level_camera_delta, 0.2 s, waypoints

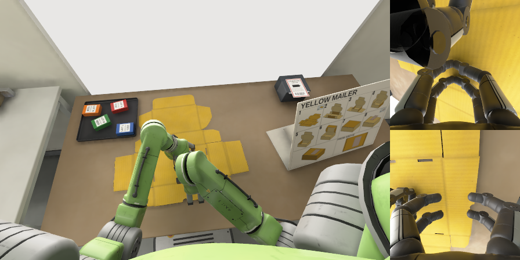R -7 719 175, -1 100 7, 15 7 -99, 44, tips 18 -30 131, 18 30 131, -18 30 131, -18 -30 130. L -21 745 300, 42 90 7, -89 43 -13, 0, tips 19 1 144, 18 -7 146, -18 -6 146, -18 3 144. Base. Camera 1499, 0 87 50, 100 0 0

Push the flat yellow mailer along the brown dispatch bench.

R500500501500500500499i500500500m500500500r500500500 L501511498499500501500t500473481i500544464m500543464r500460468
